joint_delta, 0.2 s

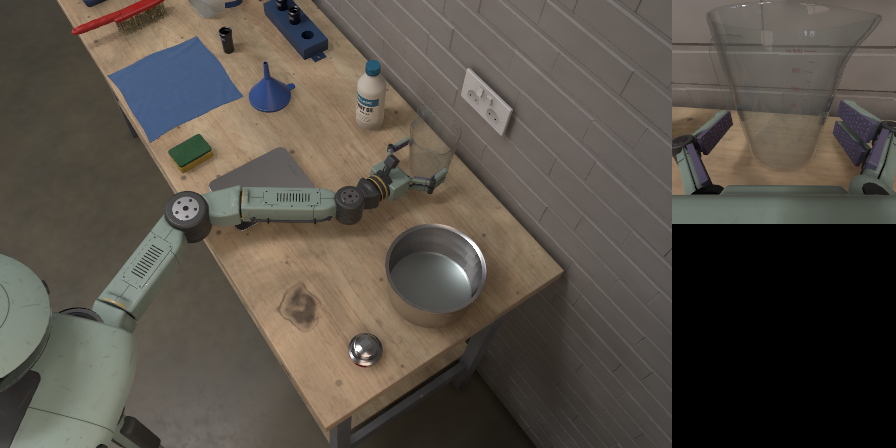R joints 10 94 95 68 -10 -38 92, 879 -592 956, 78 -62 -9, -63 -78 0, 120. Torso joints 552. Camera -86 -581 2198, 51 11 -86, 21 -98 -1

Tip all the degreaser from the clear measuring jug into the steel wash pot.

R448507492609504444491500
